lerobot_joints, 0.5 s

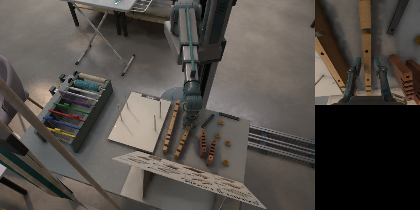R joints -77 84 91 91 0 -84 24, 196 620 50, 0 0 -100, -79 61 0, 34. Torso joints 704. Base. Camera 491 1188 1109, -13 -58 -81, -97 22 -1
{"j1.pos": -76.7, "j2.pos": 84.0, "j3.pos": 90.7, "j4.pos": 90.7, "j5.pos": 0.0, "j6.pos": -84.2, "j7.pos": 24.2, "grip.pos": 36, "t1.pos": 704.2, "forward.pos": 0.0, "left.pos": 0.0, "turn_left.pos": 0.0}

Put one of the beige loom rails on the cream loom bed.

{"j1.pos": -76.7, "j2.pos": 84.0, "j3.pos": 90.7, "j4.pos": 90.7, "j5.pos": 0.0, "j6.pos": -84.1, "j7.pos": 24.7, "grip.pos": 1, "t1.pos": 704.2, "forward.pos": -0.1, "left.pos": 0.1, "turn_left.pos": 0.0}
